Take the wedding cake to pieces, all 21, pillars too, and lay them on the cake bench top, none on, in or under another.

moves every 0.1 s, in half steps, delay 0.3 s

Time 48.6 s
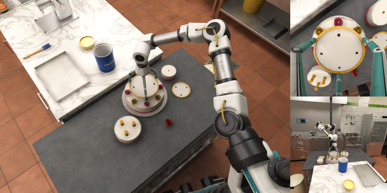C559 R492778441500600500594500465171t500410699i580547699m420546699e571666428

hold
hold
R473490482
R444484466
R408482449e428550504
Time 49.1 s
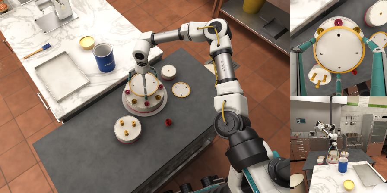C559 R491776441500600500594500465171t500410699i581547699m420546699e572665427

R389482440e411566501
R379484433e401582497
R378486431i484489505m518491505
R378492431
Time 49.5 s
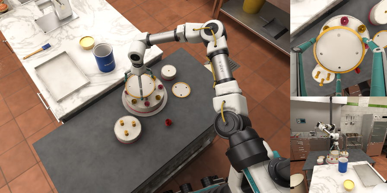C559 R484774437500600500594500465171t500410699i581547699m420546699e566668428

R379500430
R382516430
R388536433
R399562441
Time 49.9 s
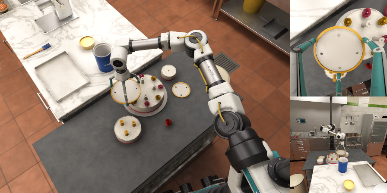C559 R463772426501600500594499465171t500410699i581547699m421547699e550682426

R411584452
R427604461
R442614468
R460612476
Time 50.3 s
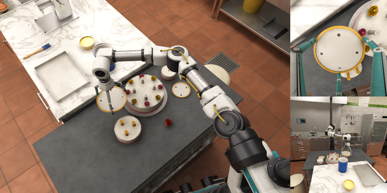C559 R443778415501600499594499465171t500410699i582547699m421547700e531697419

R473602482
R484584491
R493564493i482490505m516489505
R498538496
